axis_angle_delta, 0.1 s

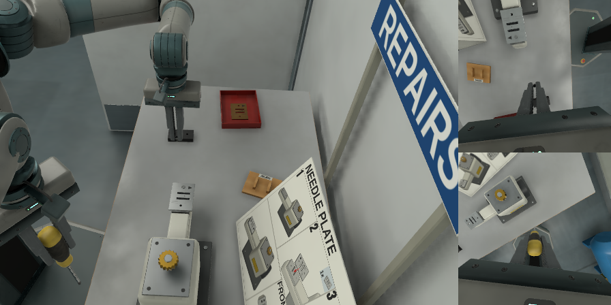R 397 -138 291, 0 0 -100, -42 -91 0, 29. L 435 286 157, 0 0 -100, -97 -24 0, 8. Base. Camera 724 -343 870, -15 64 -75, 96 27 4

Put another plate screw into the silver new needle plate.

right position: 0.0 0.0 0.1; gripper: 0.0
left position: 1.8 -4.1 0.2; rotation: -0.81 -0.59 -0.02 0.2; gripper: 0.0
base: 0.0 0.0 0.0
